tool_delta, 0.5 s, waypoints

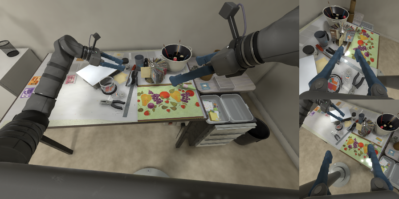R 125 275 318, -46 73 50, 73 -2 69, 124. L -159 449 564, 78 57 25, 32 -3 -95, 40. Camera 667, 0 81 59, 100 0 0

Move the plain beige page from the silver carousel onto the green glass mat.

R500500500500500500500 L503440615487480515500
